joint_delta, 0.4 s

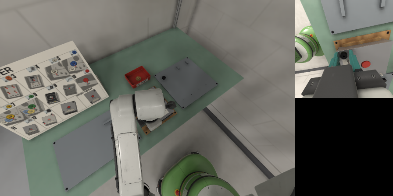R joints -101 46 100 132 -50 -112 -115, 580 93 59, 0 0 -100, 100 -2 0, 33. Torso joints 510. Base. Head -34 64. Camera 493 160 542, 36 -25 -90, -57 -82 0

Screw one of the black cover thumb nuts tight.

R499501502500501501502496
